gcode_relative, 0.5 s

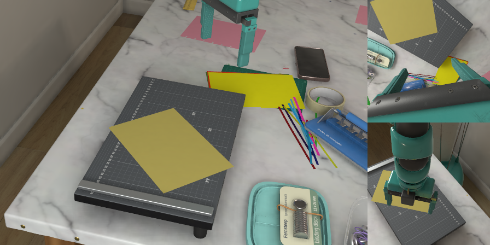R 758 2 951, 0 0 -100, 0 100 0, 110. Camera 178 -721 1428, 46 67 -58, 85 -53 7

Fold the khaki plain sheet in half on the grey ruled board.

G91 G1 X-53.8 Y-19.1 Z-37.8
